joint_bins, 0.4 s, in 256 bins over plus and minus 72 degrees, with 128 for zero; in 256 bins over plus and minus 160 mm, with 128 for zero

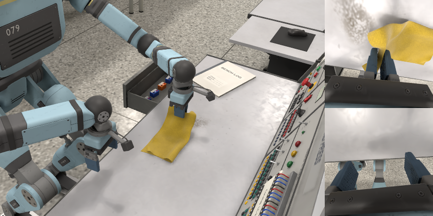R joints 76 39 -88 101 -102 86 -125, 582 -191 262, 0 0 -100, 12 -99 0, 94. L joints 52 18 -48 81 48 -107 47, 671 146 238, 0 0 -100, 7 -100 0, 10. Torso joints 262. Camera 1088 -754 1021, -38 69 -61, 86 50 3

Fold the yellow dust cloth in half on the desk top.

128 128 128 128 128 128 128 255 149 127 108 126 150 131 143 17 128
